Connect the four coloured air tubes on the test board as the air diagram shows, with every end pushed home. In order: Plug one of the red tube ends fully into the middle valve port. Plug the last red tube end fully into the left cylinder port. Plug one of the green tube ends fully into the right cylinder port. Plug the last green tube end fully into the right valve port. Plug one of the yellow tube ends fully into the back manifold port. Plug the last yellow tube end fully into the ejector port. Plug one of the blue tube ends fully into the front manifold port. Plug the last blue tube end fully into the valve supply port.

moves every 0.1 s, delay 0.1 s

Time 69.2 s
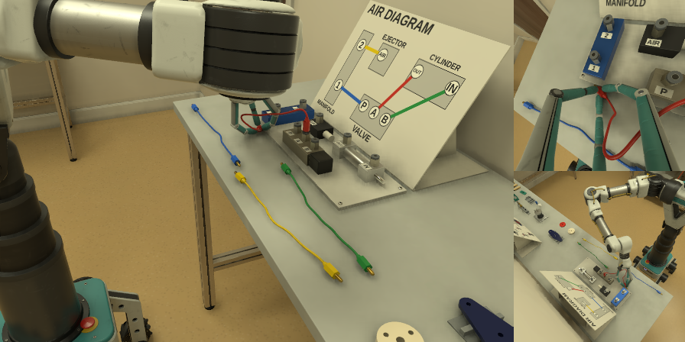C531 R502618495517584552523548415010t500491699i512505699m490506700e497533372

hold
R499498500i484494494
R499495500m519489491
R498492500i483495494
R498488501
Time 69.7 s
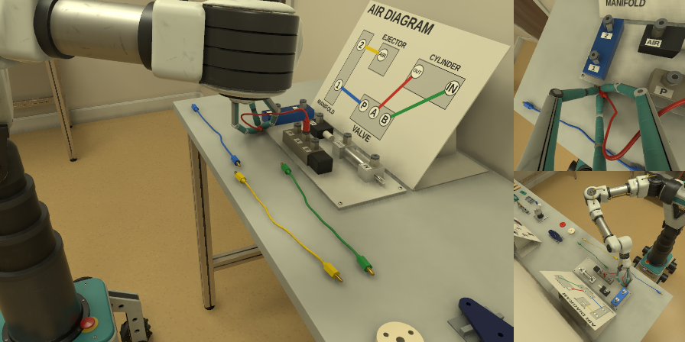C531 R502617495517584552523548415007t500493698i511503699m491506700e497532372

R498484501
R498480501t500509497i482496494m518489492
R498481501e499490497
hold
hold
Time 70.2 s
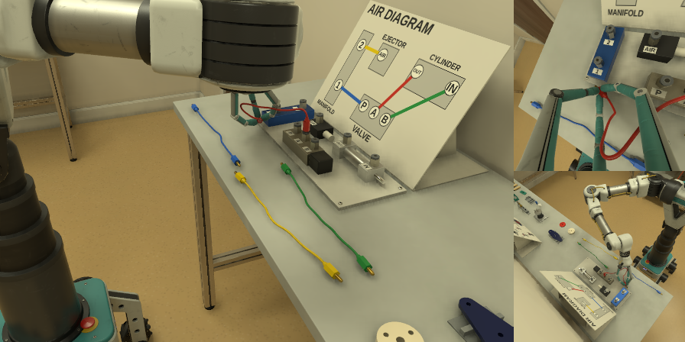C531 R502611495517584552523548415006t500494698i511503699m491506700e497529371

Rt500508497i482497493
hold
hold
R507487497493500499500
R517476493486501499500i482498493m519489491
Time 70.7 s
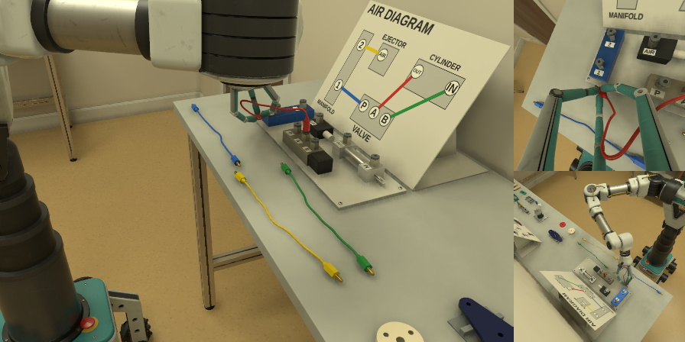C531 R501610495517584552523548415006t500494698i511503698m490506700e497528371

R529468489477501499500
R537468486471501499500
R541470484467501499500
R543473483465501499500i483495494m522492491
R544477482464501499500
